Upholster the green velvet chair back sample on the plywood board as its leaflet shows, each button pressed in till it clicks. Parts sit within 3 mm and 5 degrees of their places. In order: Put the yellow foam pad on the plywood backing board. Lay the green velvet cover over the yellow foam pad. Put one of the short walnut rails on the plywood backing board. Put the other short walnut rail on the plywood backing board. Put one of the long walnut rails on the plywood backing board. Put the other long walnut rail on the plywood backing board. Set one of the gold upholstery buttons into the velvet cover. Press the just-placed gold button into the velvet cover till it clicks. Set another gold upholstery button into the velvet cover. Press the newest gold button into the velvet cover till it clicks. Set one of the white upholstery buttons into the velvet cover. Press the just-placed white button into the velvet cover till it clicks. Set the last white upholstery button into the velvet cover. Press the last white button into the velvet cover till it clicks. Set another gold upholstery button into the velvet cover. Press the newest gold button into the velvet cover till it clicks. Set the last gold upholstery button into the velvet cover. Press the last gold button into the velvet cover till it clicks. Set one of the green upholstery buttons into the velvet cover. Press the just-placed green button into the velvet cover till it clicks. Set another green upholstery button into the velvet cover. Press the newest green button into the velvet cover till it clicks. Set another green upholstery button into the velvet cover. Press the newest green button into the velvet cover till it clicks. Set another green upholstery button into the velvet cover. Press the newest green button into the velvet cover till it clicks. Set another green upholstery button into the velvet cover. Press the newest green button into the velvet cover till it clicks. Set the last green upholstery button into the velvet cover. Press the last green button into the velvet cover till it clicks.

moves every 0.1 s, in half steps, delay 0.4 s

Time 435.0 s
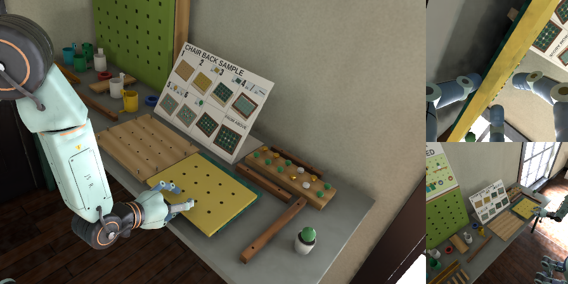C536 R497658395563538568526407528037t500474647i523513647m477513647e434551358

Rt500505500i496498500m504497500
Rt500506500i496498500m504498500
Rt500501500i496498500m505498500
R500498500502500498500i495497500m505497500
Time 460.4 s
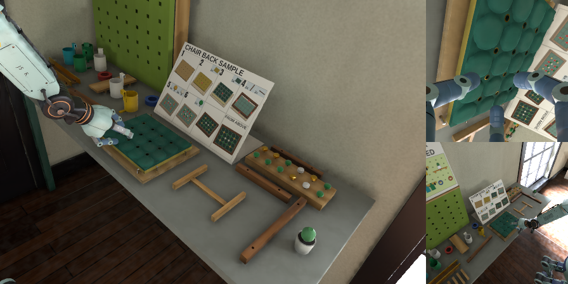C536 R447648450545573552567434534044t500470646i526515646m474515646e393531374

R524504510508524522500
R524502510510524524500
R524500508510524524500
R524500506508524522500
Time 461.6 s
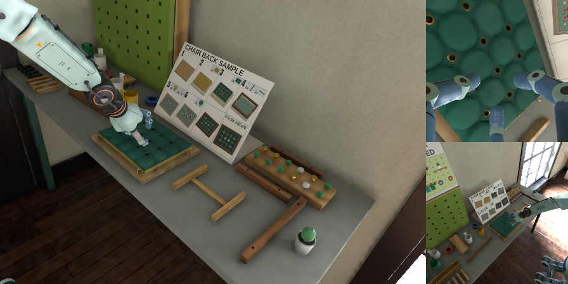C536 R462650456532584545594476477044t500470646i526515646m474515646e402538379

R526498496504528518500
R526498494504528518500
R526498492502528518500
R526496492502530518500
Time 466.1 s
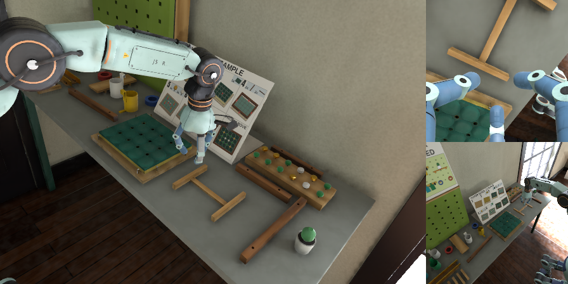C536 R505636421501600501429501430044t500470646i526515646m474515646e431558377

B534473503
B538470503
B541467504
B543465504
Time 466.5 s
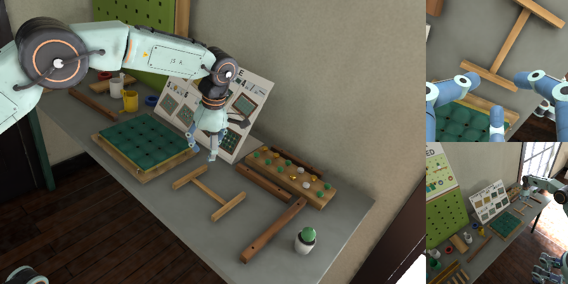C536 R516636426501600501429501429044t500470646i526515646m474515646e443558381

B543464504
B544464504
B545464504
B543465504
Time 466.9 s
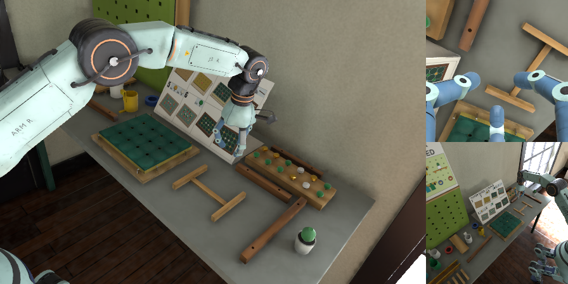C536 R537636435501600501430501428044t500470646i526515646m474515646e464558389

B541466504
B538469504
B534472503
B530476503
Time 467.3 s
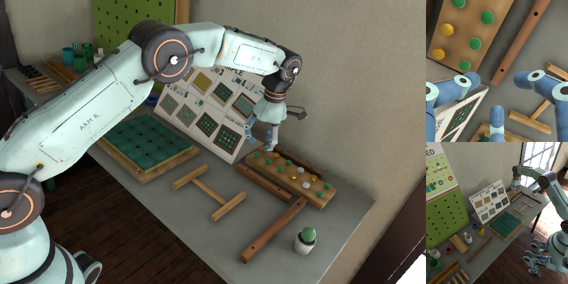C536 R560637445500600500431501428044t500470646i526515646m474515646e487558398

B525480502
B519484502
B513489501
B508494501
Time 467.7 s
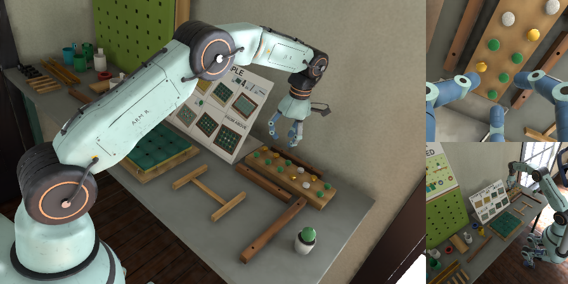C536 R578637453500600500432501427044t500470646i526515646m474515646e506558405

hold
hold
hold
hold
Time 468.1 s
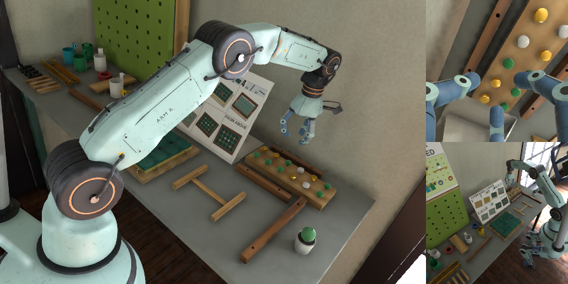C536 R585637456500600500432501427044t500470646i526515646m474515646e513558409

hold
R520512484
R542526473
R558540493
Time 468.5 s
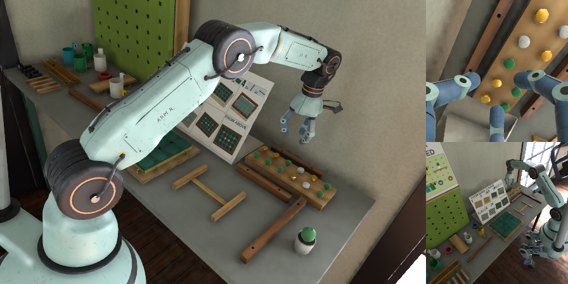C536 R585636456500600501432501427044t500470646i526515646m474515646e513558409

R558548521498500502500
R540554525
R518554514
R504532504
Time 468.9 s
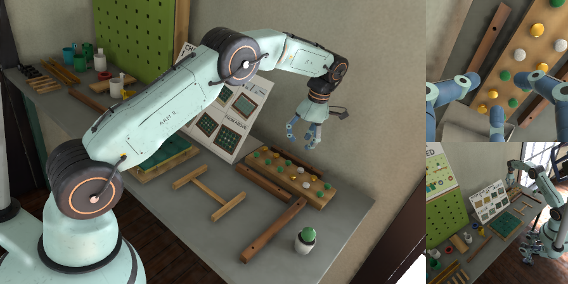C536 R592641453500600501432501426044t500470646i526515646m474515646e519565408

hold
hold
hold
R488514510
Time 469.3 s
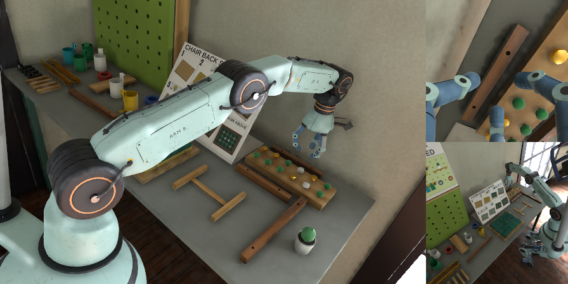C536 R598651457499600499432499427044t500470646i526515646m474515646e525579411

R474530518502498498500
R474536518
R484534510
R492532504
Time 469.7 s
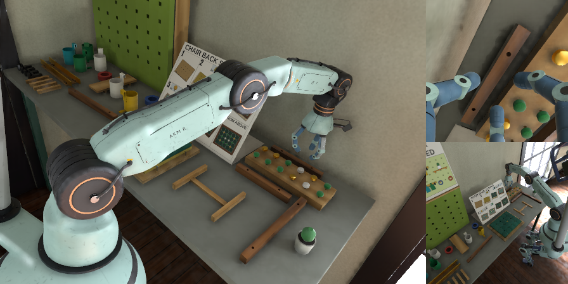C536 R597653457500600500432499427044t500470646i526515646m474515646e524578412

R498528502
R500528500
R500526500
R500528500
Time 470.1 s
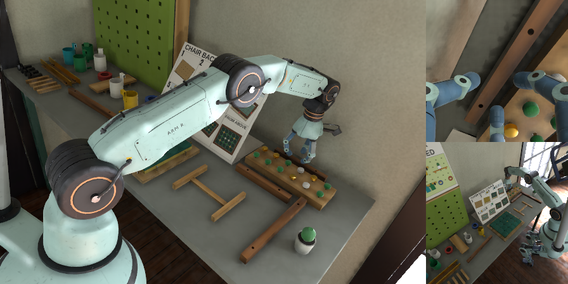C536 R593660460500600500433500426044t500470646i526515646m474515646e522576413

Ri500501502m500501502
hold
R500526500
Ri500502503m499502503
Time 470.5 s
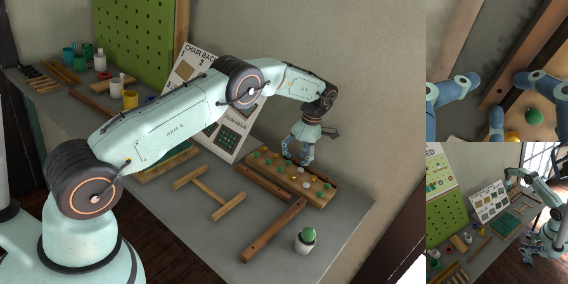C536 R593662460501600500433501426044t500470646i526514645m474514645e523578414

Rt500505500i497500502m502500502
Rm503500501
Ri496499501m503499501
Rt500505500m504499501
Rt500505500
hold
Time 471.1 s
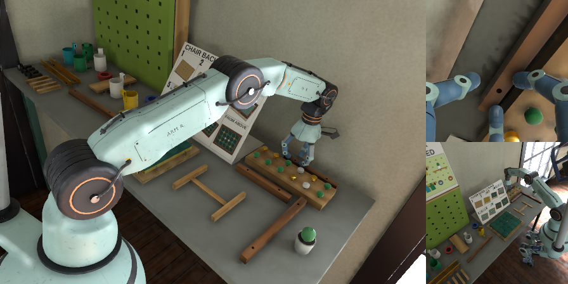C536 R593662460501600500433501426042t500472646i526514646m474514646e523578414

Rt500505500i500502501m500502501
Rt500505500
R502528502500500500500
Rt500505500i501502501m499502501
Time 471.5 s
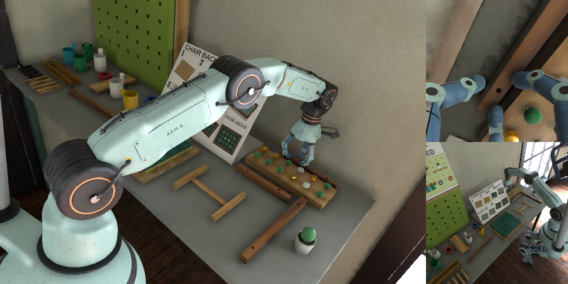C536 R593662460500600500433500426037t500478646i526513646m474513646e523577414

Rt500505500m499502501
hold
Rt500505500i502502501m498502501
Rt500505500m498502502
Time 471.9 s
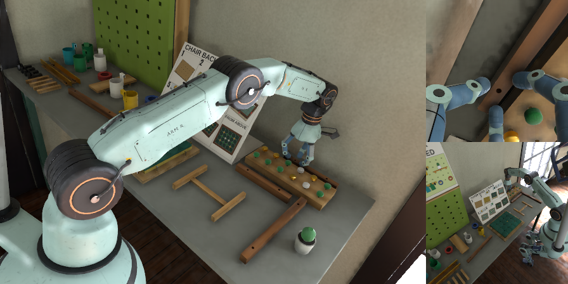C536 R593662460501600500433500426034t500483646i526514646m474514645e523578414

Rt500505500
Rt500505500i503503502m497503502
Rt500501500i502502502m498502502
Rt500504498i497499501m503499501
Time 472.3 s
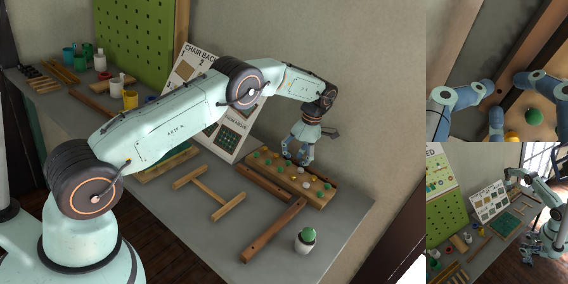C536 R593662460501600500433500426031t500489647i526514645m474514644e523578414

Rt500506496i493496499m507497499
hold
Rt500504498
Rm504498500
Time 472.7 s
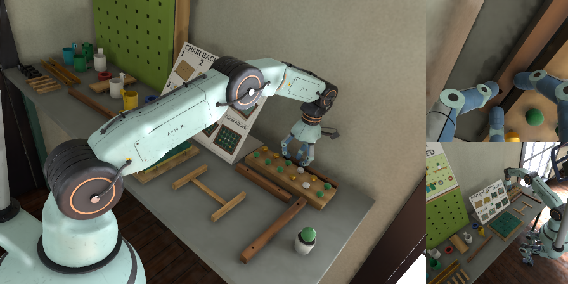C536 R593662460501600500433500426028t500493646i526515644m474515644e523578414

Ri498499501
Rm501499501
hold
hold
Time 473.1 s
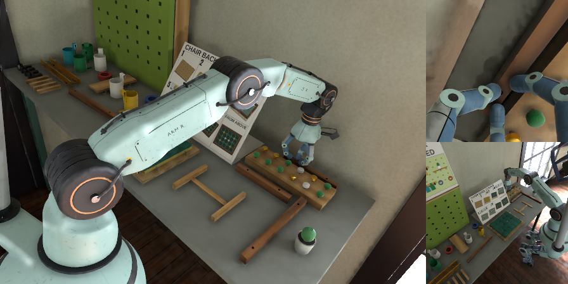C536 R593662460501600500433501426018t500497644i521512643m480512643e523578414

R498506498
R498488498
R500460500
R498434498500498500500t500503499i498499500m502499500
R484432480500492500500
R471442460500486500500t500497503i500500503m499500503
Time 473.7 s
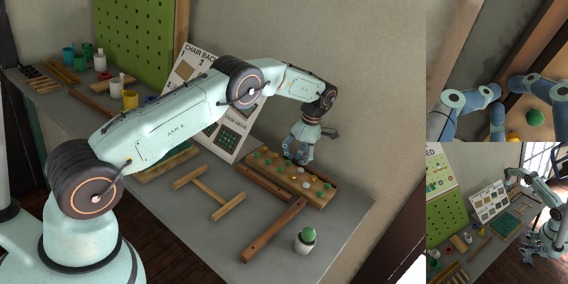C536 R593662460500600500433500426016t500498644i520512644m480512644e522577413

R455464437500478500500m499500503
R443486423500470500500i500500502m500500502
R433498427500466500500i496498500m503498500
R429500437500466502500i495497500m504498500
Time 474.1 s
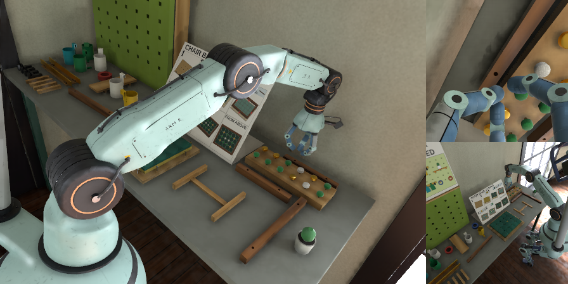C536 R590648456501600500437501422013t500500644i519511645m481511644e518565410

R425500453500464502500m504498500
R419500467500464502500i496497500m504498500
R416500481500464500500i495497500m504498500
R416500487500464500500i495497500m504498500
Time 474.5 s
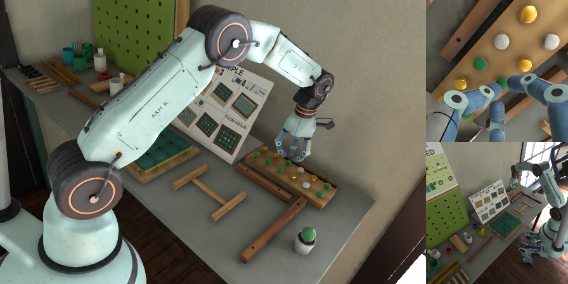C536 R576646440501600501458502409013t500496646i517510647m482510646e506546402

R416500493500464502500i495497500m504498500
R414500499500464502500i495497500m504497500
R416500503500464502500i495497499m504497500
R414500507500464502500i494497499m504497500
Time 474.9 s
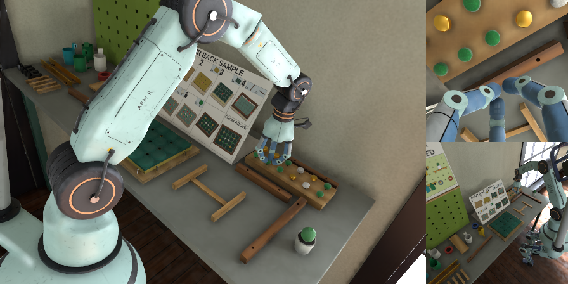C536 R558646435501600502484503401006t500496646i512507647m487508647e494535397

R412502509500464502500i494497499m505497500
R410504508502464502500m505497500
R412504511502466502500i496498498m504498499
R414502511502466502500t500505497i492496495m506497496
